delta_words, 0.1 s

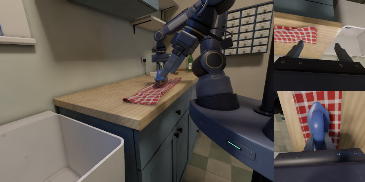R 153 87 808, 0 100 0, -87 0 50, 26. L 104 41 419, -50 82 28, -50 0 -87, 89. Camera 1095, -2 23 97, 100 8 0

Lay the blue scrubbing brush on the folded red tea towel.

R down 11 close 25 L right 0
